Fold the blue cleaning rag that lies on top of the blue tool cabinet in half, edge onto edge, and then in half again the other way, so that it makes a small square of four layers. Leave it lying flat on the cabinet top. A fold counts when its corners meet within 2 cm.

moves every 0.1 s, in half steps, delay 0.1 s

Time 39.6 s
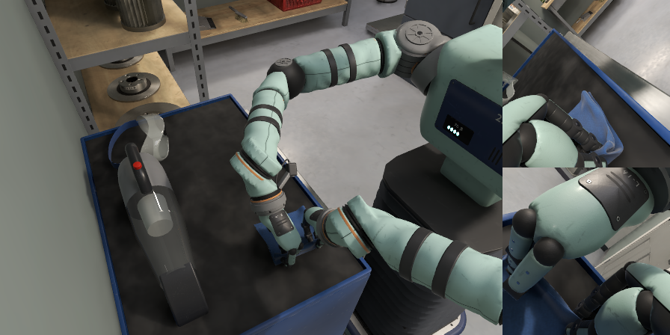C546 R511648340500600501546501411000t513531605i517543606m504542605e516604429 L526648349501600499546499411000t512470606i518458605m504457606e588585282

hold
Li499510496
Rt500508497i501497499m500503499 Lt501491497i500503499m500498499
Rt500494499i501513501m500514500 Lt501505499i500488501m500487500
Rt500484499i501520500m500520500 L503498503t500515499i500480501m500480500
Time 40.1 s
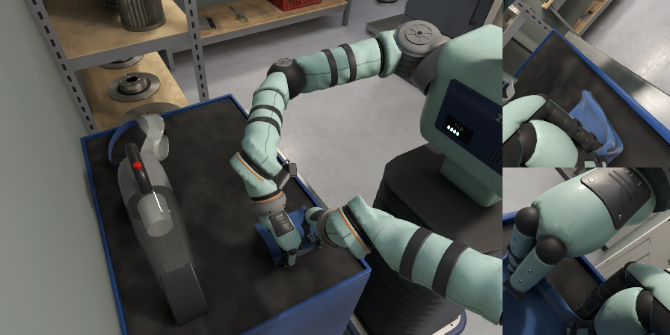C546 R511648340500600501546500411000t513531605i517543606m504543605e516605429 L526648348501600499546499411000t512470606i519458605m504457606e589585282

Rt500482499i500520499m500516500 Lt500518499i500479500m500484499
Rt500487500m500511500 Lt500513500i499485499m500488500
Li499493499m500495500
Li499498499
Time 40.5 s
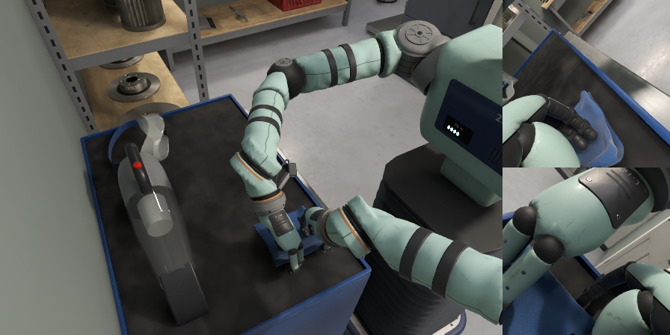C546 R511648340500600501546500411034t513516604i518563605m504562605e516605429 L526648349501600499546499411034t513485605i519437606m504438605e589585282

hold
hold
R503496500 L503496500
R508496491 L508496491
R513498482 L512498481
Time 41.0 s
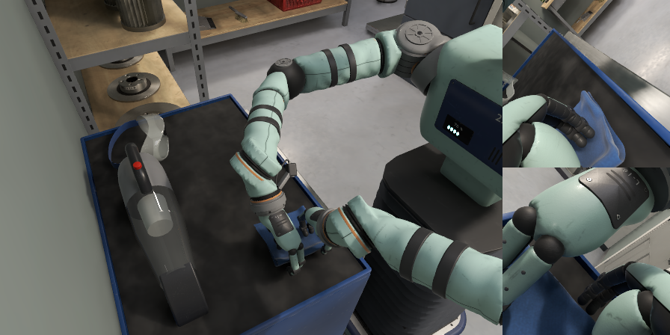C546 R511648339500600501546500411039t513514605i518565605m503564605e516604429 L526648348501600499546499411038t513486605i518436605m504436606e589585282

R517500475 L515500474
R517502472 L517502475e520500483
R513504479 L514504478
R509504487 L510504485
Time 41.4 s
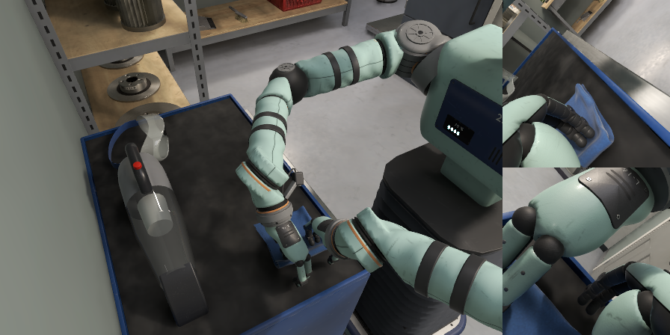C546 R514649334500600501546501411039t513514605i518565605m503564605e517605425 L529649343501600499546499411038t513486605i518436605m504436606e592585278

R508504494 L505504494
R504500498 L503502500
R501490501500502500500 L503496500500498500500
R503478505500506500500 L503486500500494500500
